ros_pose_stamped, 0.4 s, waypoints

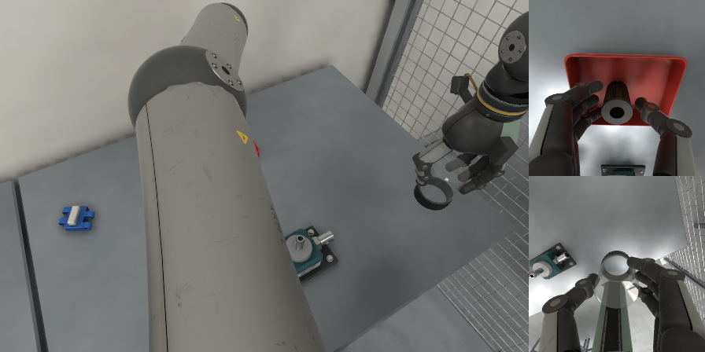R 477 -74 193, 0 0 -100, 0 -100 0, 52, tips 0 -35 144, 23 23 146, 0 35 146, -23 26 146. L 713 303 48, 0 0 -100, 34 -94 0, 53, tips 0 36 145, 23 -28 147, 0 -34 147, -23 -28 147. Base. Camera 188 258 625, 59 -8 -80, -12 -99 1
right_pose: {position: {x: 0.4772, y: -0.0737, z: 0.1932}, orientation: {x: 1.000, y: -0.002, z: 0.000, w: 0.000}}
right_gripper: {position: 0.0520}
right_thumb: {thumb_x: 0.0000, thumb_y: -0.0351, thumb_z: 0.1445}
right_index: {index_x: 0.0230, index_y: 0.0233, index_z: 0.1463}
right_middle: {middle_x: 0.0000, middle_y: 0.0347, middle_z: 0.1464}
right_ring: {ring_x: -0.0230, ring_y: 0.0256, ring_z: 0.1463}
left_pose: {position: {x: 0.7127, y: 0.3031, z: 0.0481}, orientation: {x: -0.985, y: -0.173, z: 0.001, w: 0.001}}
left_gripper: {position: 0.0532}
left_thumb: {thumb_x: 0.0000, thumb_y: 0.0365, thumb_z: 0.1448}
left_index: {index_x: 0.0230, index_y: -0.0284, index_z: 0.1469}
left_middle: {middle_x: 0.0000, middle_y: -0.0345, middle_z: 0.1467}
left_ring: {ring_x: -0.0230, ring_y: -0.0277, ring_z: 0.1465}
base: {forward: 0.0000, left: 0.0000, turn_left: 0.000}

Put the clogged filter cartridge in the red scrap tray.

right_pose: {position: {x: 0.4771, y: -0.0737, z: 0.1934}, orientation: {x: 1.000, y: -0.002, z: 0.000, w: 0.000}}
right_gripper: {position: 0.0371}
right_thumb: {thumb_x: 0.0000, thumb_y: -0.0022, thumb_z: 0.1335}
right_index: {index_x: 0.0230, index_y: 0.0065, index_z: 0.1411}
right_middle: {middle_x: 0.0000, middle_y: 0.0153, middle_z: 0.1424}
right_ring: {ring_x: -0.0230, ring_y: 0.0068, ring_z: 0.1396}
left_pose: {position: {x: 0.7127, y: 0.3031, z: 0.0485}, orientation: {x: -0.985, y: -0.173, z: 0.001, w: 0.000}}
left_gripper: {position: 0.0779}
left_thumb: {thumb_x: 0.0000, thumb_y: 0.0486, thumb_z: 0.1449}
left_index: {index_x: 0.0230, index_y: -0.0444, index_z: 0.1469}
left_middle: {middle_x: 0.0000, middle_y: -0.0463, middle_z: 0.1469}
left_ring: {ring_x: -0.0230, ring_y: -0.0441, ring_z: 0.1465}
base: {forward: 0.0001, left: 0.0001, turn_left: 0.000}
